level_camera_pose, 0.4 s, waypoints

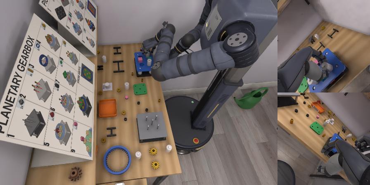R 204 838 763, 0 100 0, -97 0 -25, 40, tips 15 19 124, 24 74 125, 6 74 125, -10 40 66, -22 40 59. L 85 809 871, -1 100 -1, 100 1 -10, 20, tips 15 -29 124, 24 -64 125, 6 -64 125, -10 -42 56, -22 -42 51. Base. Camera 1710, 2 83 56, 100 -3 0
R551709441500600500403500475040t500500500i500500500m500500500r500500500l500500500 L521702468499600499600501490020t500500500i500500500m500500500r500500500l500500500 B500500500

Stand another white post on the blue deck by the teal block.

L521702468499600499600501490031t500506500i500493500m500492500r500500501
